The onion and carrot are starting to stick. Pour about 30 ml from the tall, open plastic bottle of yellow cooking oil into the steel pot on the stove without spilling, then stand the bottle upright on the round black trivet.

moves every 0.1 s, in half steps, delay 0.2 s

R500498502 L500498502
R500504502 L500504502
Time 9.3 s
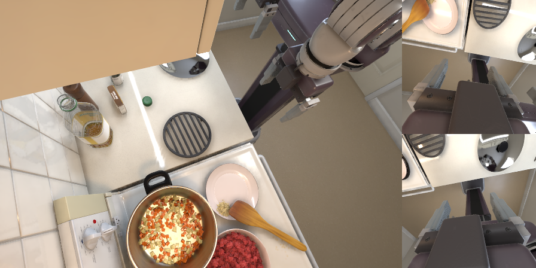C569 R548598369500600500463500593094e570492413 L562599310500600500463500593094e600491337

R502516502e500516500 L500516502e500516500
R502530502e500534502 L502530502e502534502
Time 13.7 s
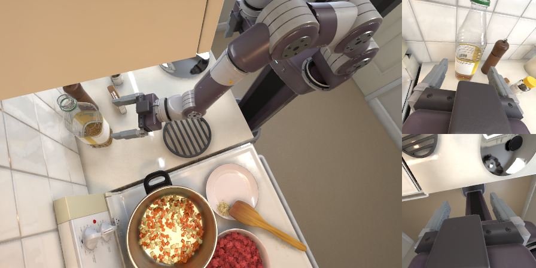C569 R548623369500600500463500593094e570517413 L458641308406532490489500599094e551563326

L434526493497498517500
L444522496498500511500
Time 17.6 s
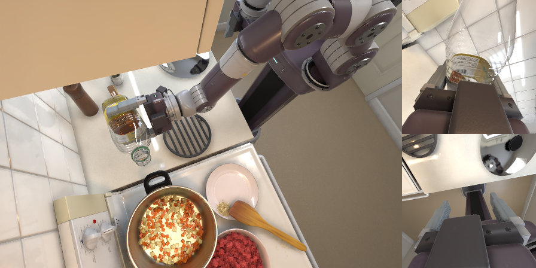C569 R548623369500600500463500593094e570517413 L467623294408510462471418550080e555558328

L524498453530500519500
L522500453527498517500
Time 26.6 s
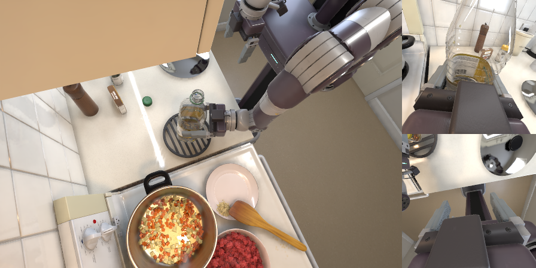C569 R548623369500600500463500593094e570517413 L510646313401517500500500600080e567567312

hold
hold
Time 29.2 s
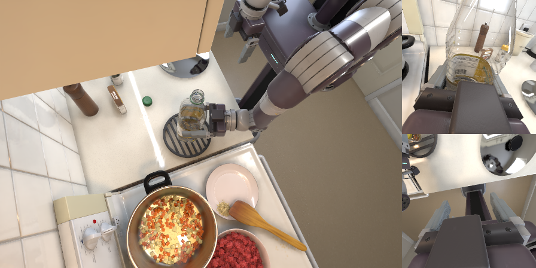C569 R548623369500600500463500593094e570517413 L510646313401517500500500600080e567567312

hold
hold
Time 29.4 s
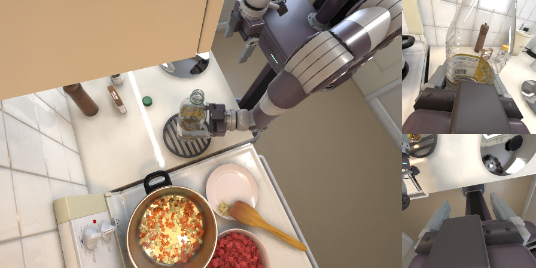C569 R548623369500600500463500593094e570517413 L510646313401517500500500600080e567567312

hold
hold
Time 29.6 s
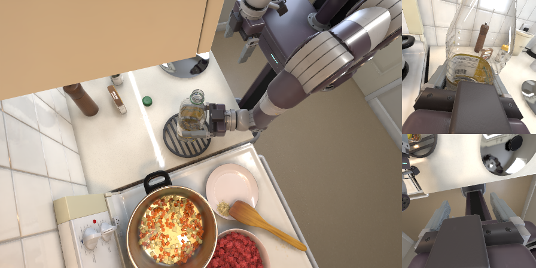C569 R548623369500600500463500593094e570517413 L510646313401517500500500600080e567567312

hold
hold
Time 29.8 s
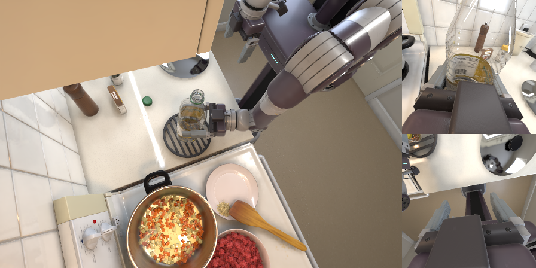C569 R548623369500600500463500593094e570517413 L510646313401517500500500600080e567567312

hold
hold
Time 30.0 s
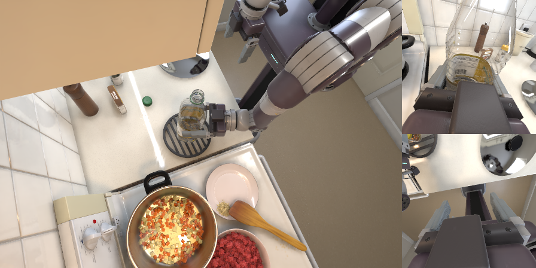C569 R548623369500600500463500593094e570517413 L510646313401517500500500600080e567567312

hold
hold
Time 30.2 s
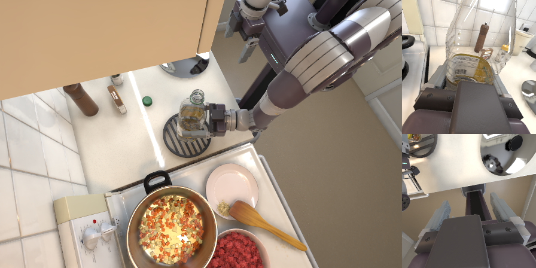C569 R548623369500600500463500593094e570517413 L510646313401517500500500600080e567567312

hold
hold
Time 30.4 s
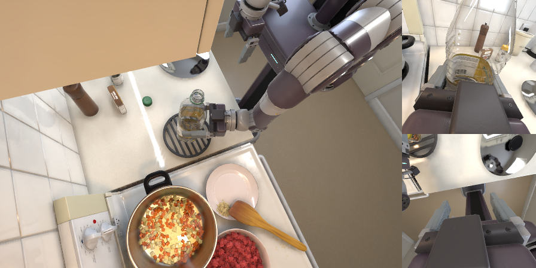C569 R548623369500600500463500593094e570517413 L510646313401517500500500600080e567567312

hold
hold
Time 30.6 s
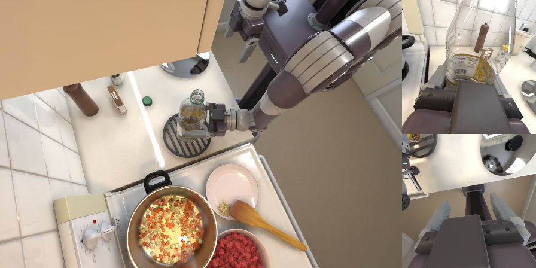C569 R548623369500600500463500593094e570517413 L510646313401517500500500600080e567567312

hold
hold
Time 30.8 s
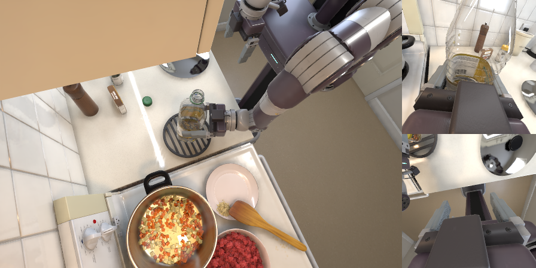C569 R548623369500600500463500593094e570517413 L510646313401517500500500600080e567567312

hold
hold
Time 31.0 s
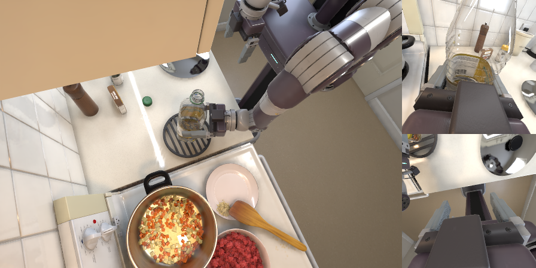C569 R548623369500600500463500593094e570517413 L510646313401517500500500600080e567567312

hold
hold
